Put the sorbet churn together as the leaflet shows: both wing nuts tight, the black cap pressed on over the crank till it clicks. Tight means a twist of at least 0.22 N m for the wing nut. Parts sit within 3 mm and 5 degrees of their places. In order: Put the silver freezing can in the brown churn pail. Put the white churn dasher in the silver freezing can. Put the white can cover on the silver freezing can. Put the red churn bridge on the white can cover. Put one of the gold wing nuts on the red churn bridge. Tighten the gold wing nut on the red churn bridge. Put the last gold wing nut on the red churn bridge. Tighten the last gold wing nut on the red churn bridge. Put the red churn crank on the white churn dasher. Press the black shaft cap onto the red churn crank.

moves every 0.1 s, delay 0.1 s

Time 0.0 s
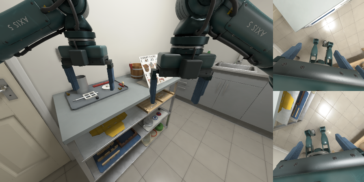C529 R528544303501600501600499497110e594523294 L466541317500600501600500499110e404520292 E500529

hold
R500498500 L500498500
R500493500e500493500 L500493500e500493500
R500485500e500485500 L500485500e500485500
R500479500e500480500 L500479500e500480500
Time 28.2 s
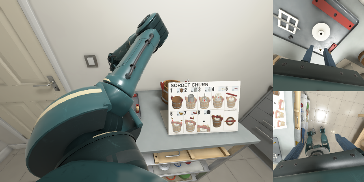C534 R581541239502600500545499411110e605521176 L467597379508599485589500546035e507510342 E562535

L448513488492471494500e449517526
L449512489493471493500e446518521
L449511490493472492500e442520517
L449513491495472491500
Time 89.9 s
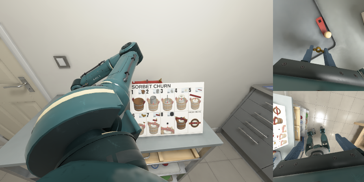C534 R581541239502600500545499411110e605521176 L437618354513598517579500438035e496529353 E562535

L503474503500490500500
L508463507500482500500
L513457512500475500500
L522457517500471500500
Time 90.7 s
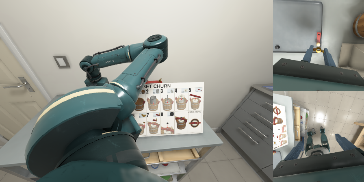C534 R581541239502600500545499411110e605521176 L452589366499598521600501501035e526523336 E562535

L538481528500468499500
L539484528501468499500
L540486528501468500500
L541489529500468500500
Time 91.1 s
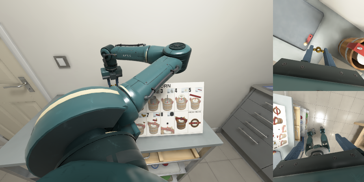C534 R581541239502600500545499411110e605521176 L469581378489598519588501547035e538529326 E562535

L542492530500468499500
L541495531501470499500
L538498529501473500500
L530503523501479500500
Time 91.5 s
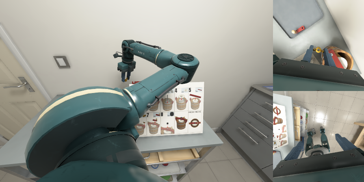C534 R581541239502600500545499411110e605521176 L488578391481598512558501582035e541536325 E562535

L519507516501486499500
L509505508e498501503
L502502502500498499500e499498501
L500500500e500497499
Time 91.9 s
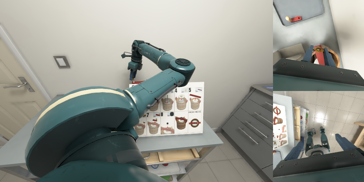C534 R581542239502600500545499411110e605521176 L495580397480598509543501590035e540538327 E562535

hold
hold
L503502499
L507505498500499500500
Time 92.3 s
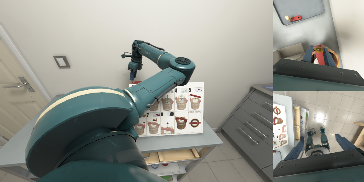C534 R581541239502600500545499411110e605521176 L495580397480598509542501591035e540537326 E562535

L506506499
L503506500
L501508500
L500510500501501500500
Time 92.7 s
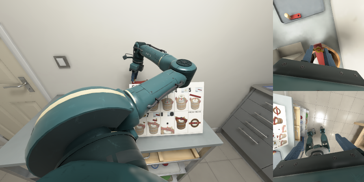C534 R581541239502600500545499411110e605521176 L497582397480598509542501591035e541539326 E562535

L500506501501508500500
L500502501500515500500
L500501501500518500500
L500501501500519500500
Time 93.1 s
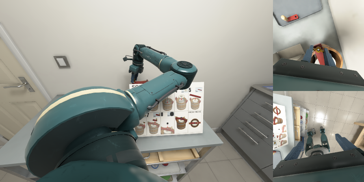C534 R581541239502600500545499411110e605521177 L497584397481598511552500586035e542540325 E562535

L500501500500520500500
L500501500500520500500
L500501500500519500500e501493497
L500501500500517500500
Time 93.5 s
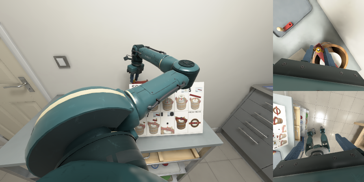C534 R581541239502600500545499411110e605521176 L497584397486598517577500564035e542537323 E562535

L500501500500511500500
hold
hold
L500501500500500500515
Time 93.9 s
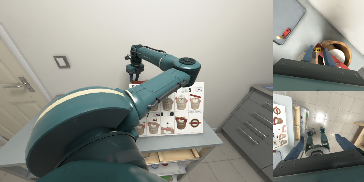C534 R581541239502600500545499411110e605521176 L497584397488597519585500553035e542536323 E562535

L500501500500500500508
hold
hold
L499500502
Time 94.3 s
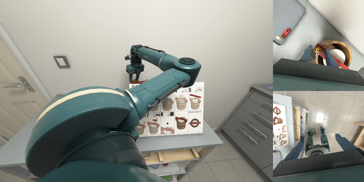C534 R581541239502600500545499411110e605521176 L497585397488598519585500553043e542537323 E562535

L494500509
L491500517
L503499521499502499500
L517497519497504498500
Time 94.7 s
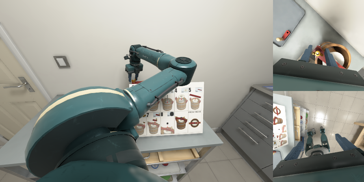C534 R581541239502600500545499411110e605521176 L495585402488598518585500553043e539537328 E562535

L525496510496505498500
L525496501497505498500
L521498491497506498500
L515500483497506498500e509493487
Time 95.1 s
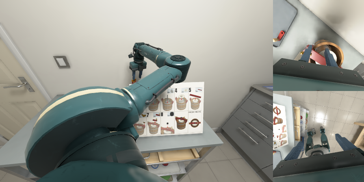C534 R581541239502600500545499411110e605521176 L505583405492599514589500546043e538536328 E562535

L509500477496505498500
L504500475496505498500
L493499479496505498500
L482499486496505499500
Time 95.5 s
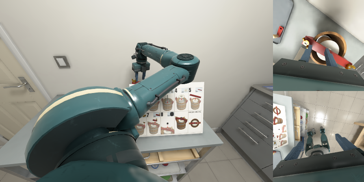C534 R581542239502600500545499411110e605521176 L508583395496599509592500538043e541533323 E562535

L477500497496505499500
L478500507496505499500
L483501516496505499500
L490501521496505499500
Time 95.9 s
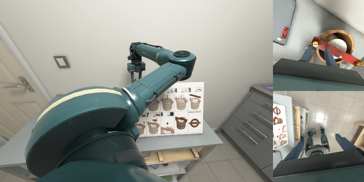C534 R581542239502600500545499411110e605521176 L500583395499600503595500531042e536532330 E562535

L501501522498505500500
L511500519500505500500
L520500511501506500500
L524500502501505500500e507498492
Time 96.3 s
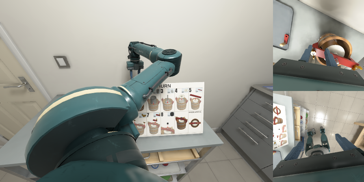C534 R581541239502600500545499411110e605521176 L501583403500600500597500523043e531532335 E562535

L521500490501505500500
L514499480500506500500
L506499475500505500500
L500500475500505500500
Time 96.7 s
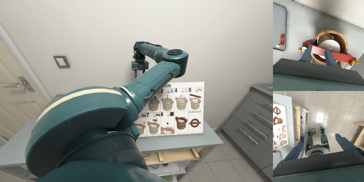C534 R581541239502600500545499411110e605521176 L509583398499600501599501515043e538531327 E562535

L490500480499505500500
L480499488499505500500
L476499499500505500500
L478500508500505500500
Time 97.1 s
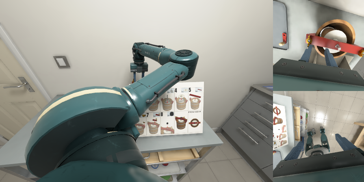C534 R581541239502600500545499411110e605521176 L504583391500600501600500506042e538530326 E562535

L486500515500505501500
L496500520500505501500e486498516
L505501522500505500500
L511501519500505500500
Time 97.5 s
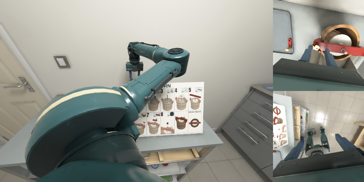C534 R581541239502600500545499411110e605521176 L499583398500600501600500499043e533530332 E562535

L519501509500505500500
L524500499501505500500
L520501487501506500500
L512501479500506500500
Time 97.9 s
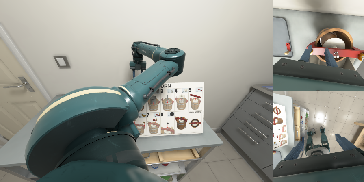C534 R581541239502600500545499411110e605521176 L506584401499600501600501492043e534531332 E562535

L503500475500505499500
L496500476500505499500
L486499482500505500500e504494492
L479499491499505501500e497493501
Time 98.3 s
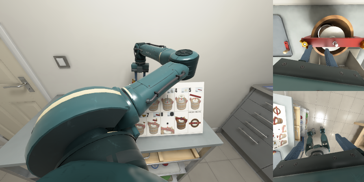C534 R581541239502600500545499411110e605521176 L507584390500600502598500482042e541530323 E562535

L476500502499505501500
L478500511500505500500
L487500518500505500500
L498501522500505500500
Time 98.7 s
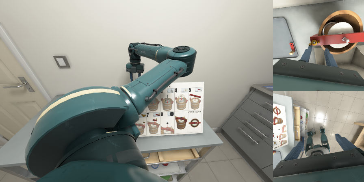C534 R581541239502600500545499411110e605521176 L498584392501600501597500475042e536528329 E562535

L508501521500505501500
L515501517500505500500
L520500506501505500500
L522499495501505500500
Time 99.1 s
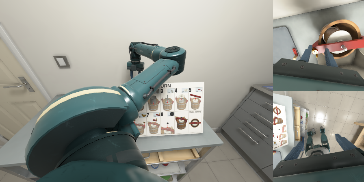C534 R581541239502600500545499411110e605521176 L502584400500600500595500467043e534530331 E562535

L519499484500506500500
L512499477500506499500
L501500475500505499500e513494481
L491500477500505500500e508493486
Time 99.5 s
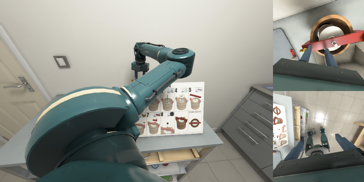C534 R581541239502600500545499411110e605521176 L508584393500600502591500459043e540529324 E562535

L483500483499505500500
L478500492499505500500
L476500504500505500500
L480499513500505501500
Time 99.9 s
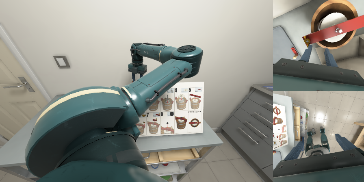C534 R581541239502600500545499411110e604521176 L501584387501600501588500452042e539527324 E562535

L491500518500504501500
L502501519500504500500
L505501512500503500500
L503501505
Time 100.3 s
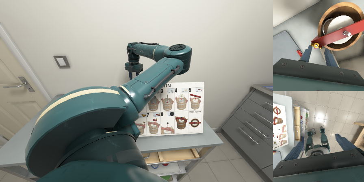C534 R581541239502600500545499411110e605521176 L498584394501600501584500446043e535528330 E562535

hold
hold
L497504503500500500485
L494508505500500500460
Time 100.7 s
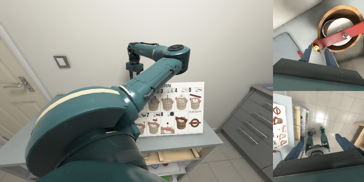C534 R581541239502600500545499411110e605521176 L499584395500600501584500446042e535528330 E562535

L495507504500500500462
hold
hold
hold
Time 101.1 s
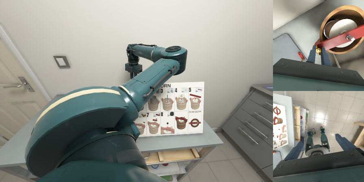C534 R581541239502600500545499411110e605521176 L497586396500600501584500446017e534529331 E562535

hold
L500500500500504500500
L500499500500522500500e499493499
L500499500500540500500
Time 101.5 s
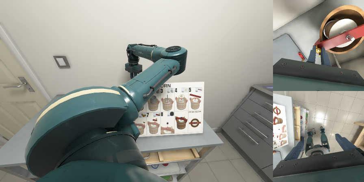C534 R581541239502600500545499411110e605521176 L497586396500600501583500444016e534529331 E562535

L500499500500545500500
L500500500500541500500
L500500500500536500500e497491499
L499500500500530500500
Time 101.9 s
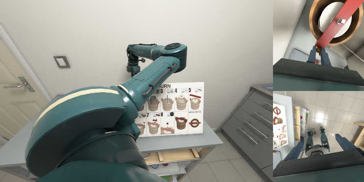C534 R581542239502600500545499411110e605521176 L497587396501600501530500405016e533525331 E562535

L499500500500524500500
L499500500500519500500
L499500500500512500500
hold
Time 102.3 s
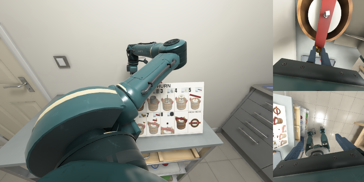C534 R581541239502600500545499411110e605521176 L497586396501600500499500400016e532524331 E562535

hold
L499500500500502500524
hold
hold
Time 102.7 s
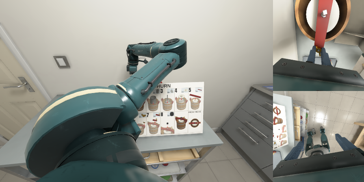C534 R581541239502600500545499411110e605521176 L496586396501600500497500400027e532524331 E562535

hold
L501498500
L501489500
L500480499
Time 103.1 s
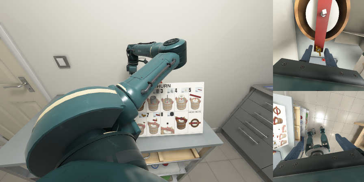C534 R581541239502600500545499411110e605521176 L497586396501600500496500400040e532523330 E562535

L494480495
L487486491
L477498484
L468509478500499500500
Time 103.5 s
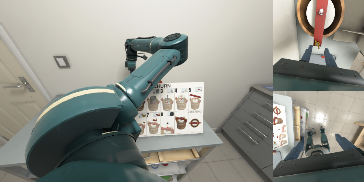C534 R581541239502600500545499411110e605521176 L492578393501600501496501400040e531519329 E562535

L462519472500493500500e497498502
L459527468500487500500
L459532468499482500500
L459533470499479500500
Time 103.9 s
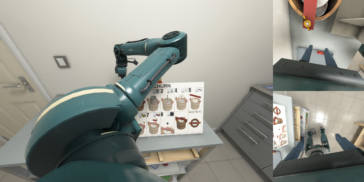C534 R581541239502600500545499411110e605521176 L476588381502600501510501401040e530520332 E562535

L460534470500478500500
L461533469500478501500
L464533473499480501500
L469533478500483500500
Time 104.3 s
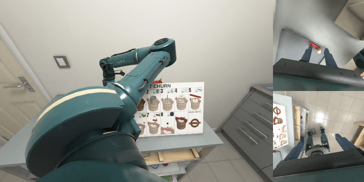C534 R581541239502600500545499411110e605521176 L458603367501600501542500409040e522526340 E562535

L478527485500487500500
L487520490500492501500
L495510495500496501500
L499503499
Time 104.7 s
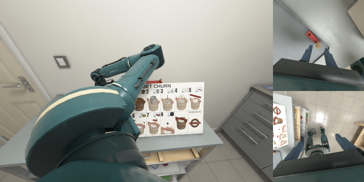C534 R581541239502600500545499411110e605521176 L450613362501600501556500417040e517530345 E562535

Le498497500
hold
hold
L499507500
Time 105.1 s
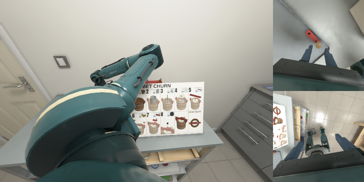C534 R581541239502600500545499411110e605521176 L450614361501600501557500418040e517529345 E562535

L499515501
L500520501
L500522500
L500518500
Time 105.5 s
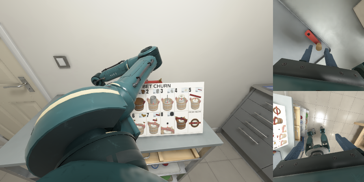C534 R581541239502600500545499411110e605521176 L449621362501600501557500418040e515533347 E562535

L500512500
L500506500
hold
hold
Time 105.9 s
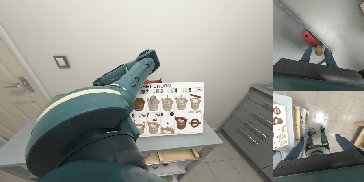C534 R581541239502600500545499411110e605521176 L449625361501600501557500418040e514535348 E562535

L500499500500500500460
hold
L500500500
hold
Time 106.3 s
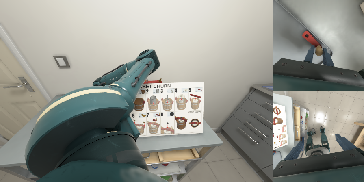C534 R581541239502600500545499411110e605521176 L449625362501600501557500418021e514534348 E562535

hold
hold
L500499500
L500493500
L500486500
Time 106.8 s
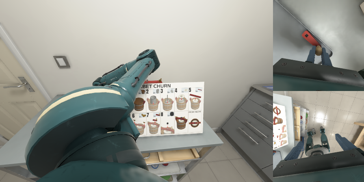C534 R581541239502600500545499411110e605521176 L449624361501600501557500418020e514534347 E562535

L500479500
L500476500
L500479500
L500485501
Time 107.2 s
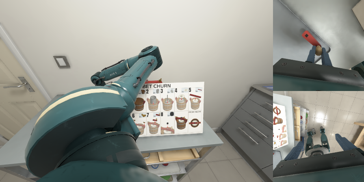C534 R581541239502600500545499411110e605521176 L449614362501600501557501418020e516530345 E562535

L500492501
hold
L500500500
hold
L500498500
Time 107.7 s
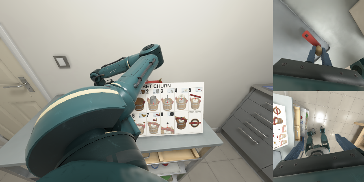C534 R581541239502600500545499411110e605521176 L449612362501600501557500418020e517529345 E562535

L501489500500499500500
L503479500500497500500
L507467502500494500500
L513459504500492500500
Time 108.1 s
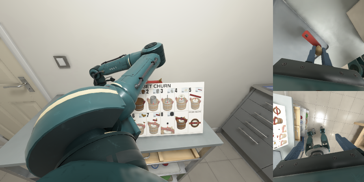C534 R581541239502600500545499411110e605521176 L451603362501600501561501421020e520526342 E562535

L522455506499490500500
L530455509499488500500
L537459511500488500500
L540464511500488500500
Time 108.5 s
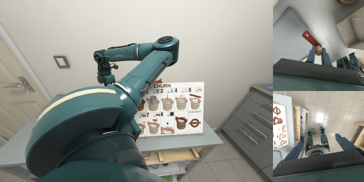C534 R581541239502600500545499411110e605521176 L463584366500600501574501432020e530522332 E562535

L543469512499488500500
L545473514499489500500
L548478514500489500500e517500478
L550483514500490499500e515500479
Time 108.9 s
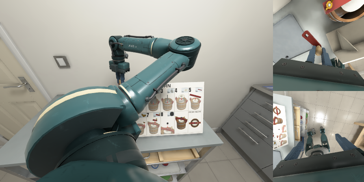C534 R581541239502600500545499411110e605521176 L483572371499600500584501446020e539522321 E562535

L552487514500494499500
L552490516
L548496515
L542503512
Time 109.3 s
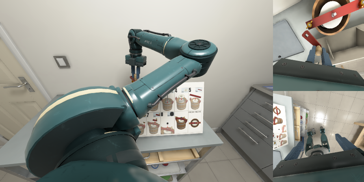C534 R581541239502600500545499411110e605521176 L506568378499600500587500451020e544524315 E562535

L529509508
L516512505
L507509502
hold
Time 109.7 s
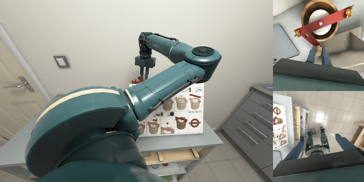C534 R581541239502600500545499411110e605521176 L515572380500600500587500451020e546527313 E562535

hold
hold
L511500505500498500500
L524501510501497500500
L529501511501497500500e501501499
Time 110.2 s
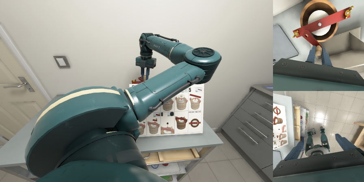C534 R581541239502600500545499411110e605521176 L518572381500600500588500453020e546528313 E562535

L527501510500497500500
L518501508500497500500
L510502505
L504504502
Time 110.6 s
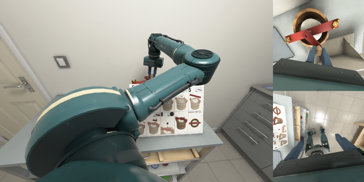C534 R581542239502600500545499411110e605521176 L528573385499600500590501457020e546529314 E562535

L501506500
L500508500
L500509500
L500509500
